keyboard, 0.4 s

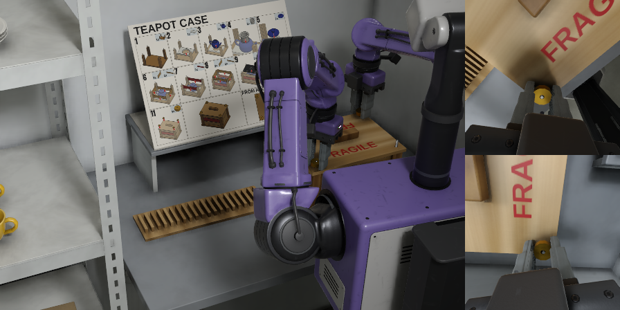R 336 957 1698, 0 100 1, -63 -1 78, 24. L 200 959 1462, 0 100 0, 85 0 -53, 24. Base. Camera 1133, 0 54 84, 100 -1 0

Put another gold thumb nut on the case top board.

R> w1 e47 x24 L> e39 x24
